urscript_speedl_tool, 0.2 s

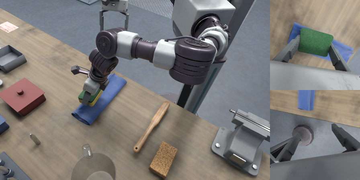R -79 464 758, -5 94 -33, -99 0 16, 104. L -157 586 466, -33 94 12, 36 1 93, 84. Camera 652, 4 76 65, 100 -5 0

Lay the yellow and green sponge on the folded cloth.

speedl(in_tool([0.000, 0.000, 0.000, 0.00, 0.00, 0.00]), a=5) # right
rq_move(0) # right
speedl(in_tool([-0.065, 0.118, 0.033, -0.16, 0.09, 0.46]), a=5) # left
rq_move(50) # left
